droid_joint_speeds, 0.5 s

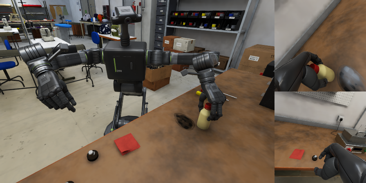R joints 105 33 -69 71 -82 65 -160, 651 -86 163, -10 43 -90, 90 42 10, 17, tips 15 24 125, 15 70 126, 6 44 74, -10 40 66, -22 40 59. L joints 121 76 -98 106 68 -78 54, 526 432 73, 0 0 -100, -92 -40 0, 43, tips 15 -16 124, 23 -73 125, 6 -74 125, -10 -40 60, -21 -40 55. Torso joints 169. Camera 1030 183 451, -87 -9 -49, -10 99 1

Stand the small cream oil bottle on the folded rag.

[0.02, 0.01, -0.02, 0.00, 0.02, -0.01, 0.00, 0.82, 0.000, 0.000, 0.000, 0.000, 0.000, 0.000, 0.000, 0.000, 0.000, 0.000, 0.000, 0.000, 0.000, 0.000, 0.000, 0.21, -0.10, -0.07, -0.06, 0.10, -0.12, 0.00, 0.72, -0.002, 0.000, 0.000, 0.000, 0.000, 0.000, 0.000, 0.000, 0.000, 0.000, -0.001, -0.003, -0.001, -0.003, -0.004, -0.003]
